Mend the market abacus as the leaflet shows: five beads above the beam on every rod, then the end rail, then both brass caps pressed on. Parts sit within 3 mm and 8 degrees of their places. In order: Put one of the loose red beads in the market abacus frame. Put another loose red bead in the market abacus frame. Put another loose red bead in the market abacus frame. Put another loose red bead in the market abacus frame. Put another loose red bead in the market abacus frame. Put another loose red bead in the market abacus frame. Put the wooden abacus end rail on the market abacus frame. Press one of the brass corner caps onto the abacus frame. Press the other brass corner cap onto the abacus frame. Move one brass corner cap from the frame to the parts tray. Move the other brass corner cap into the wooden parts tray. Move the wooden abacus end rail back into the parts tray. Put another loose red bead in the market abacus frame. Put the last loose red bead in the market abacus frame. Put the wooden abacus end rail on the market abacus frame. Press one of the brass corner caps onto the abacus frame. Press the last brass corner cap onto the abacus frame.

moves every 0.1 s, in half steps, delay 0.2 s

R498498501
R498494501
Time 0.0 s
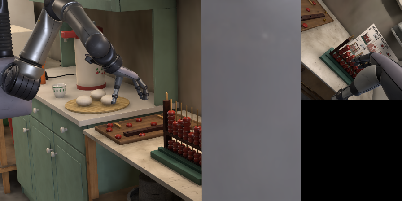C515 R477598630500600501588500547080t513490603i518589604m503589605r489590602e419528674

R498486501e500486500
R499470503e500472500
R499454503e500456500
R499440503e498448501
R498432501e498444501
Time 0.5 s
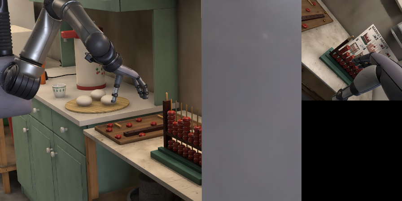C515 R477596629500600501588500547080t513490603i518589604m503589605r489590602e419527674

R498434501e498442501
R498438501e500442500
R499440503e500442500
R499442503e500442500
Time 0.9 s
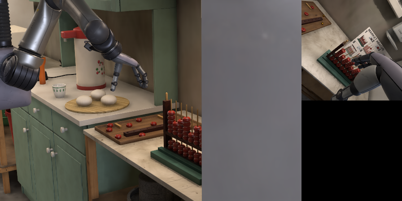C515 R477586629500600501588500547080t513490603i518589604m503589605r489590602e418518674

R499442503e500442500
R499442503e502442499
R498440501e502442499
R498440501e502442499
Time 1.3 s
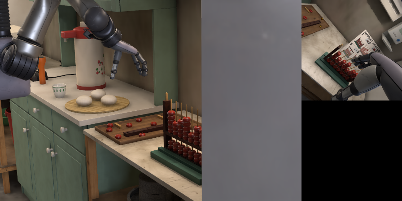C515 R477577629500600501588500547080t513490603i518589604m503589605r489590602e418509674

R498440501e500442500
R499442503e500442500
R499446503e502442499
R499456503e503444496
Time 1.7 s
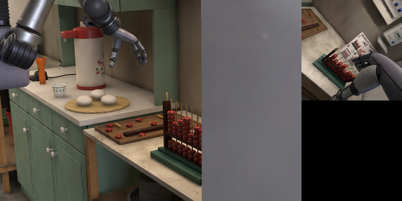C515 R477568629500600501588500547080t513490603i518589604m503589605r489590602e418500674

R498470501
hold
hold
hold
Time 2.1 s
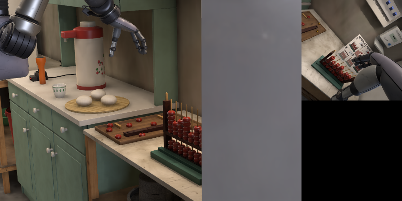C515 R477561630500600501588500547080t513490603i518589604m503589605r489590602e419492674

R499496503
B500500505
B500500516
B500500532
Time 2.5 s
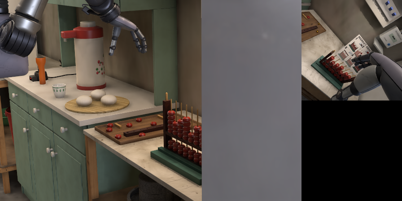C515 R477560629500600501588500547080t513490603i518589604m503589605r489590602e419491673

B500500548
B500500560
B500500568
B500500572
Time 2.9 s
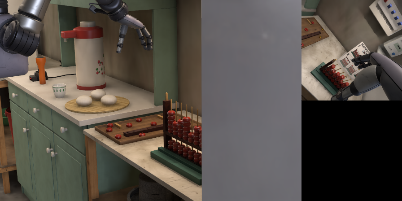C515 R482560643500600501583500556080t513490603i518589604m503589605r489590602e420491679

B500500572
B500500568
B500500560
B500500547
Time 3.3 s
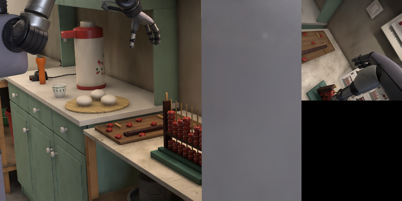C515 R489560670500600501570500572080t513490603i518589604m503589605r489590602e420491693

B500500532
B500500516
hold
hold
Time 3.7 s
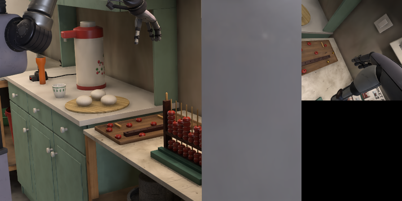C515 R491560688500600501560500580080t513490603i518589604m503589605r489590602e419491702

B500500500
hold
Ri501500500r500487501
Ri502500500m501500500r500463494
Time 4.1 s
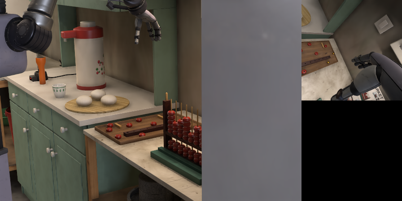C515 R491560688500600501560500580080t513490603i518589604m503589605r489590602e419491703

Rm502500500r502447471
Rr502458456
Rr502482463
Rr501496482
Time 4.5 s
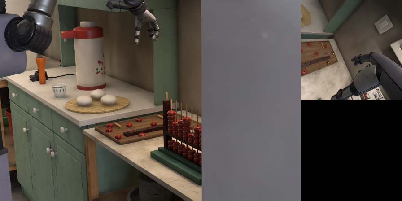C515 R491560688500600501560500580080t513490603i520589604m505589605r490543587e419491703

Rr500499494
Rt500502501i500496501m500498500r500499496
R498502505t500511501i500486501m500489500
R499508512t500511501i500486501m500488500
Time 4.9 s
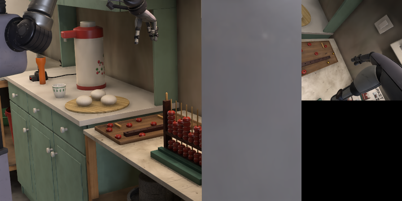C515 R491560688500600501560500580080t513489603i520589604m505589605r492533559e419491703

R500518521t500514500i500489500m500488500
R503528530t500511500i500490500m500488500
R503540544500502500500t500512500i500491500m500488500
R505552556t500510500i500495500m500495500r500500499
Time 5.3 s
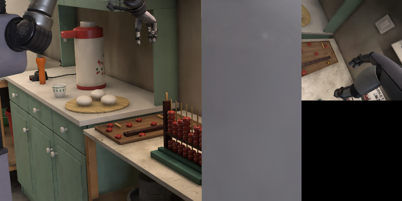C515 R491562689500600501560500580059t513503604i520574606m505576605r491533556e419491704

R504562568500504500500t500502500m500499500
R505570577t500507499i500496499m500496499
R503574582t501520496i499489498m500489497r500501498
R504578584500502500500t500501500i500499500m500499500r500501500
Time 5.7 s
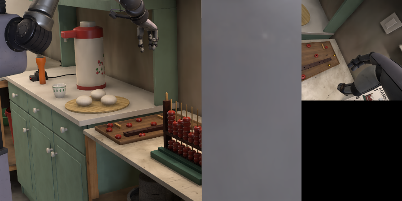C515 R492570698499600501561500579043t513512604i520567606m505569605r491533555e420493708

R504578584500504500500t500495501m500501501r500500501
R505580586
R505580586
R507582585501504497500
